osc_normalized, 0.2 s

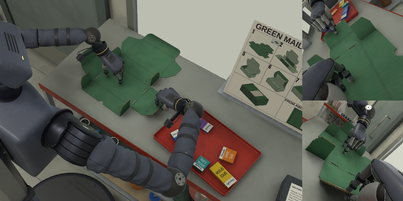R 511 -195 38, 9 37 -93, 21 90 38, 0, tips 16 38 124, 18 52 126, 6 43 71, -10 40 63, -21 39 57. L 519 51 17, 1 -1 -100, -1 100 -1, 34, tips 15 -12 124, 15 -80 125, 6 -44 72, -10 -40 64, -21 -40 58. Base. Camera -230 -676 1370, 46 32 -83, 58 -81 1

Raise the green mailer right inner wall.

[0.000, 0.013, 0.042, -0.014, 0.006, -0.001, 0.99, 0.000, 0.000, 0.000, 0.000, 0.000, 0.000, 0.000, 0.000, -0.006, 0.000, 0.000, -0.006, 0.000, 0.006, -0.011, 0.000, 0.000, 0.000, 0.000, 0.000, 0.000, 0.32, 0.000, 0.000, 0.000, 0.000, 0.000, 0.000, 0.000, 0.000, 0.000, 0.000, 0.000, 0.000, 0.000, 0.000, 0.000, 0.000, 0.000, 0.000]
